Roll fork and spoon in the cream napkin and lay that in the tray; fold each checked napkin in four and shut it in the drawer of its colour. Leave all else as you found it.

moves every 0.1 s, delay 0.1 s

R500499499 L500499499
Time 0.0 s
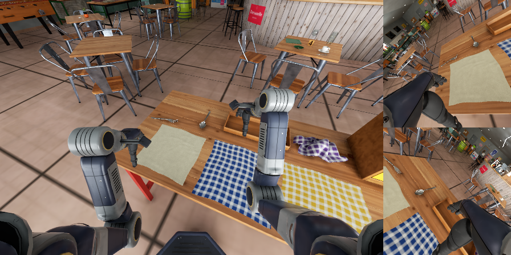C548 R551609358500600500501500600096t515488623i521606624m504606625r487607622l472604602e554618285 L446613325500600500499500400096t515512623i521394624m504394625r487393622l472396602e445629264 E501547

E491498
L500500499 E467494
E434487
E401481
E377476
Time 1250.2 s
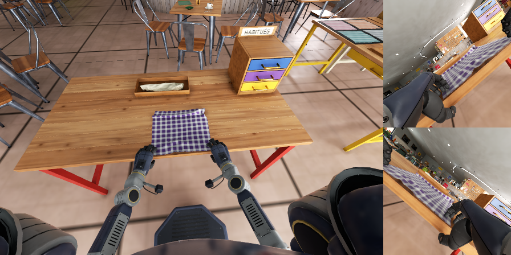C555 R521664331482582555475442578045t515521624i521578625m504586625r487574622l472576610e567618214 L449664323506581558492558419040t515476624i521421625m504420625r487424622l472422609e430618199 E494554

R501502497506500502500t500503500i500499500m500488500l500496500e549493523 L501501496506500500500t500499501m500500501r500506500
R500501499504500501500t500503500i500501500m500488500r500499499l500496500e529496517 L500501498504500500500t501492498i500505499m500503499r500499500l500498500
Rt500505499i500496499m500500499l500501500 Lt500498500i500501499m500505499r500502500l500501500
Rt500507498i500495499m500500499 Lm500506500l500502500
Rt500508498i500494499m500499499r500499500 Li500499500
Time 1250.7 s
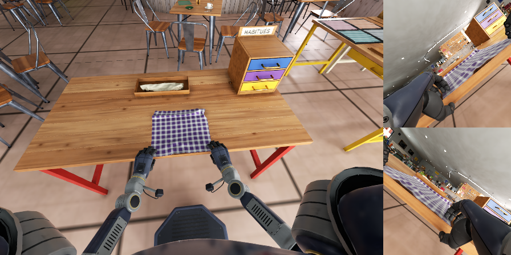C555 R521664330480578560476437574034t515528624i521576625m504577625r487572621l473573610e581616220 L449664322506577563492563423034t515474624i521425625m504424625r487430622l472428609e424616199 E494554

Rt500497501i500496501m500496501r500497500l500498500 Lm500505500
Lm500506499
Ri500496500m500495500 Lm500506499
Ri500494499m500494499 Lt500494499i500503500m500503499
Rt500503499i500496499m500498499r500498500l500498500 Lt501483495i499509498m500506498
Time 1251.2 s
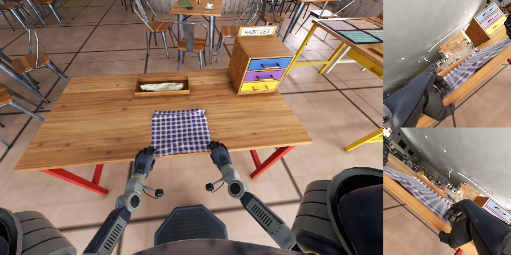C555 R521663331480578560476437574034t515525624i521573626m504575626r487569621l473571610e581616220 L449663323506577563492563423034t515474624i521425625m504425626r487431622l472429609e424616200 E494554

Rt501514497i500491499m500495499 Lt500501500i500504500m500501499
Rt500501500i500499500m500499500r500499500 Li500504500
Rt500504499i500496499m500497499 Lt500504501i500500501
Rt500501500i500495499m500496499r500499500l500498500 L501502500500500500500t500495499i500502500m500502500
R500502499501500500500 L501502499501500500500t500501501i500503501m500503501r500502500l500502500e493499502
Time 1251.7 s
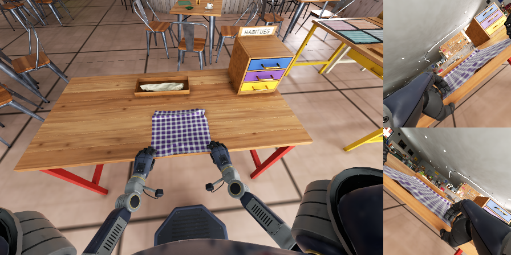C555 R521663331480578560476437574026t516532623i521572625m504574625r487568621l473569610e581616221 L449663323506577563492564423029t515471623i521427625m504426625r487431622l472429609e424616200 E494554

R500502498503500501500 L501501498502500500500t500501501i500505500m500504501r500503500l500503500
R501502497504500501500 L501501497504500500500i500506500m500505500
R501502496504500501500t500502499i500495499 L501501497505500499500t500499500i500508499m500506499r500503500l500503500
R500501496504500502500t500503499m501497500r500499500 L501501497505500499500m500506499
R499500496505499502500t499497501i500497500m500497500r500496500l500497500 L501501497505500500500t500497500i500507499m500506499r500503500l500503500
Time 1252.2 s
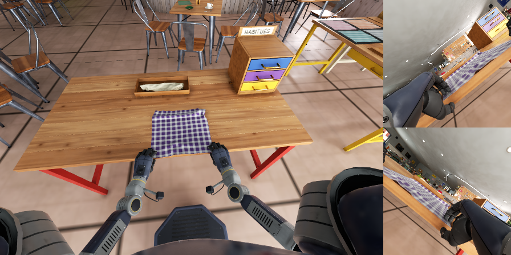C555 R521663329479572566478431569020t516535622i521569625m504571625r487566621l473568610e586615224 L450663322507572569493570429024t515471624i521432626m504431625r487435622l472433609e418615201 E494554

R499500497505499501500t499496502i500497500m500496500 L501500497504501500500m500505500
R500499497504500501500t499498502i500493501m500496501r500496500l500496500 L501500497503501500500t500497500i500506500m500505500r500504500l500504500
R499498498503500501500i500496500m500496500 L501499497503500499500t500497500i500505500m500505500
R499498498502500501500t500503500i500495500m500495500r500496500l500496500 L501499498t500497499i500503499m500502499r500504500l500504500
R500498498502500501500t500503500i500493500m500494500 L501498498502500500500t501488496i500507497m500504498r500504500l501504500
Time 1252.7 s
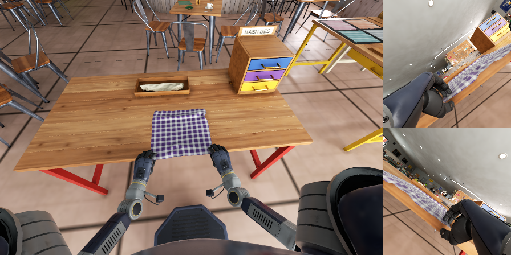C555 R521662328477567570479426564016t515533624i521564626m504565625r487561621l473563610e588614226 L450662321508567574493574433015t515467624i521437626m504437626r487440622l472438609e416614202 E494554

R500497498502500501500t500504500m500495500r500496500l500496500 L501498499502500500500t500497501i500506500m500506500
R500497499502500501500i500494500m500495500 L501497499502500500500i500502501m500504501
R500497499t500504500i500492499m500494500r500495500l500494500 L501497499502500500500t499502502i500502501m500503501r500506500l500505500
R500498499501500500500t500504500i500492499m500495500r500495500l500494500 L500498499t499496500i500505500m500505500
Rt500504500i500493499m500494500r500495500l500494500 L500499499501500500500t500494500m500506500r500506500l500505500
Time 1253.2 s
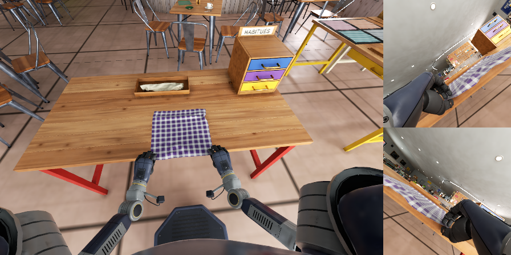C555 R521661328476565572480424562003t515538625i522556626m504556626r487555622l473556610e589614226 L450661320508565576493576436004t515462625i521443626m504443626r487446622l472444609e415614202 E494554

Rt500505500i499493499m500494500r500495500l500494499 Li500506500m500506500r500506499l500505500
Rt500507500i499497499m500494500r500495500l500495499 Lt500494499i500506499m500507499r500505499l500505500
Rt500508499m500493499r500495500 L500500500t500493499i500508498m500508498l500505500
Rt500508499m500496499l500498500 Lt500492498i499505498m500504498
R500502500t500510496i499490497m501494497 Lt501482493i499510496m501507496
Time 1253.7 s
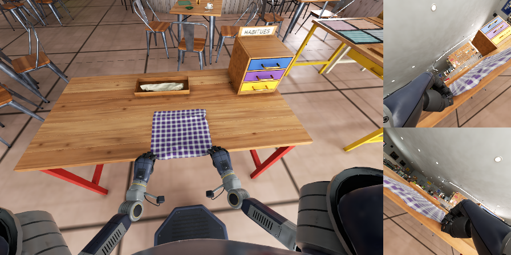C555 R521660328476564573480423561000t515542626i521556627m503553627r487548622l473549609e589614226 L450660320508564577493577436000t515461626i522447626m503446627r487453621l472451609e415614202 E494554

Rt501512495i499488496r501498499 Lt503471488i498515494m501510495
Rt500510497i499488497m501493497 Lt503472488m501511495r501503499
Lt502478491i498512495m501509496r501502499
Lt501483494i499509497m501507497r501501500
Lt501488496i500506498m501505498r500499500
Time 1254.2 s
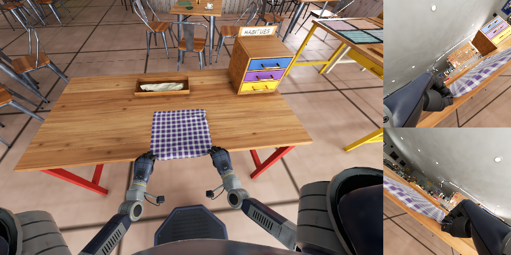C555 R521660328476564573480423561000t515542626i521554627m504552627r488546621l473549609e589614227 L450660321507564577493577437000t514461625i520448626m504447626r488454621l472451609e415614202 E494554

Rt501512496i500489496m500493497r500501500
hold
Lt501486496
Lt501485495i499507497m500506497
R501503500t501512496 Lt501484494
R501501500t501514496i497489496m501493497 L500499499t502483494i499508497
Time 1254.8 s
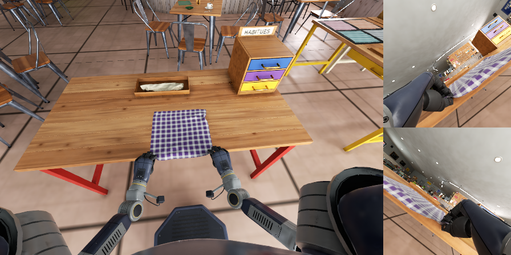C555 R521660328476564573480423561000t515543625i523553627m503551627r488547621l473549609e589614226 L450660321507564577493577437000t515460625i522448626m503446626r488453621l472451609e415614202 E494554

R501498500t501515495i497488496m502492497 L500497499t502482494i499509497m501507497
R501496499t501516495 L500494499t502481493i499510496
R500493499t502517494i498486495m501492496 L500492499t502480493m501507497
R500493499t502519493 L500493499t502480492i498511495
R500494499t502520493i498485495 L500495499t502480492m501505498r500501500
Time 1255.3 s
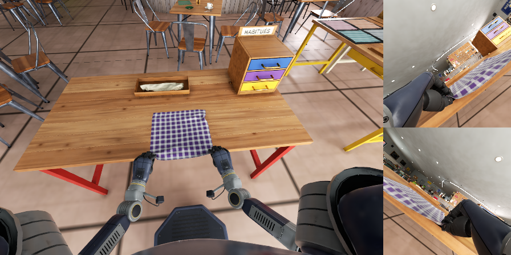C555 R521658328476565572480424562000t514543625i521553626m503550627r488547621l473549609e589613225 L450657320507564576493577436000t514458625i522448626m504450625r488453621l472451609e415613200 E494554

Rt503521492i499485494m501492496 L500497499t503479491i498512495
R500499499t503522492i499484494r500499500 Lt503478491i498513495
Rt503523491 Lt503477490i498514494m500506497r500501500
Rt503524490m502491495 Lt504476490
Rt503526489i496485493r500499499 Lt504475489i499515494r500501499
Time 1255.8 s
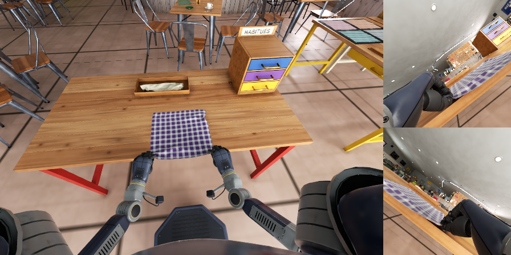C555 R521657328476565572480424562000t514544625i524551626m502550627r488546621l473549609e589613224 L450657320507564576493577436000t513457625i521448626m504450625r488454621l472451609e415613200 E494554

Rt503527489i496484493 Li499516494m501506497r501502499
Rt504528488m502490495 L500500500t505474488
R500500500t504528488i497482493 Lt504473487i496516493m501507496
Rt505529488i499481492 Lt504471487i495516493m501508496
Rt505530486i499480491
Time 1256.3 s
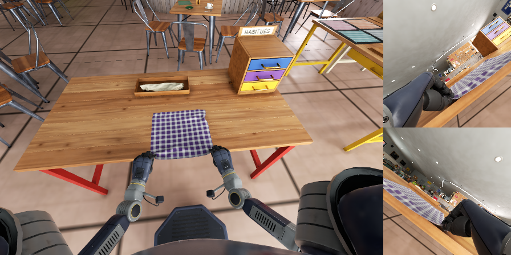C555 R521657328476565572480424562000t513544625i520551626m502550627r488545620l473549609e589613224 L450657320507564576493577436000t514456624i524450626m504450625r489456620l472451609e415613200 E494554

Rt505531485m502489494
Rt505532485 Lt506472486i497517492m500509496
hold
hold
hold
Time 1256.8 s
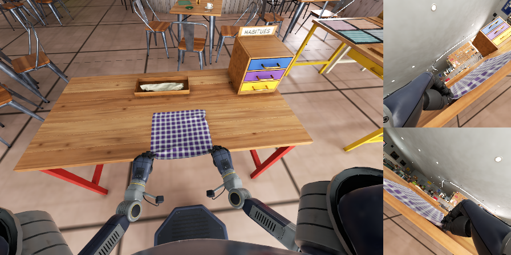C555 R521657328476565572480424562000t514545625i523551626m502549627r488545620l473549609e589613224 L450657320507564576493577436000t513455624i523449626m503449626r489456620l472451609e415613200 E494554

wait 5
R499495503499499499500 L500495503498500500500
R499489506497497499500 L500489506497500500500
R499485507496496499500e501498497 L500485507496500501500
R500484508495496498500e498499495 L500483508494500501500
R500481509495496498500 L500481508494500500500
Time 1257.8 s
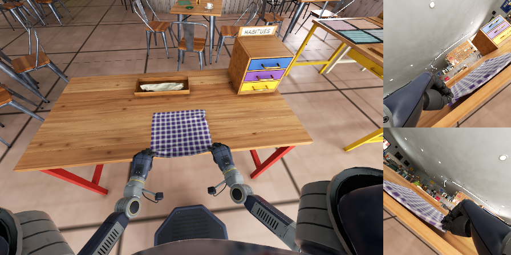C555 R521653330474569568476427564000t514545625i523551626m502549627r488545620l473549609e589613223 L450653322507568573493573432000t513454624i523449626m503449626r489456620l472451609e421614198 E494554

R499479509495496498500 L500479509495500500500
R498479509496497499500 L500479509496500501500
R498478510497498499500 L499478510497500500500
R498477510 L499477510498500500500
R499475511499499500500 L499476510
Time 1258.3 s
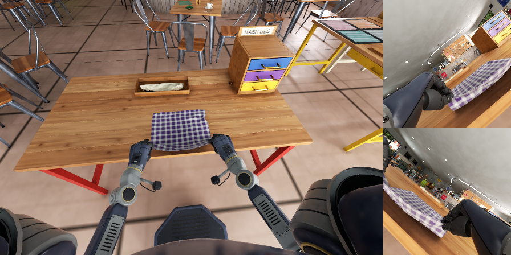C555 R520642335473574561470433568000t514545625i523551626m502549627r488545620l473549609e566619214 L450642328507574567493567426000t513454624i523449626m503449626r489456620l472451609e439618198 E494554

R499474511499499500500 L500475510
R499473512 L500473511
R499472512499500500500 L500471511499500500500
R499470512 L499470511
R499470511 L498470510
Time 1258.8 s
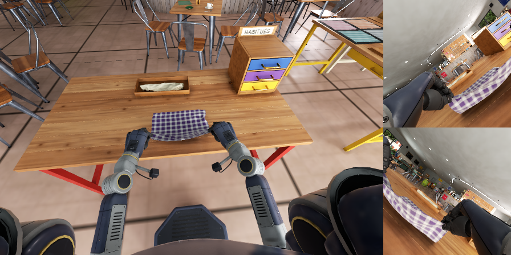C555 R519627342473575560469434569000t514545625i523551626m502549627r488545620l473549609e554624221 L450627334506575566492566425000t513454624i523449626m503449626r489456620l472451609e449623207 E494554

R499470510 L499471509
R498471508 L500471508
R499471506 L499471508
R499471503 L499472507
R498471502501501500500 L498472505
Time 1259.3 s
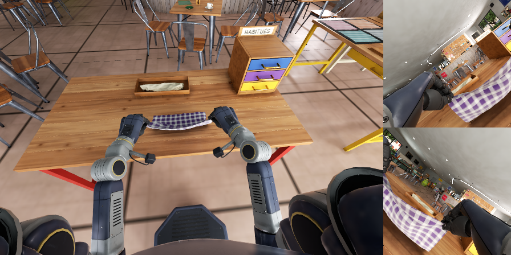C555 R518612347473576560469434569000t514546625i523551626m502549627r488545620l473549609e551628234 L449612339506575566492566425000t513454624i523449626m503449626r489456620l472451609e448628220 E494554

R496471502502502500500 L497470504502501500500
R495471502503502501500 L495470505503501500500
R494470501503503501500 L494470505503500499500
R493470500503503501500 L494470504504500499500
R493470500504503502500 L494470503504500500500
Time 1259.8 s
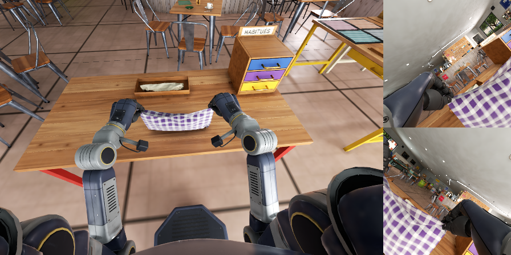C555 R516596348475573564473431568000t514545625i523551626m502549627r488545620l473549609e549630245 L447596342507573568492569428000t513454624i523449626m503449626r489456620l472451609e444630234 E494554

R494471500504503502500 L493471502504500500500
R493473500504503501500 L493473502504501499500
R493475500504504501500 L493474503504501499500
R494477500503504501500 L493477503504500500500
R495479500503503501500 L494480502504500500500
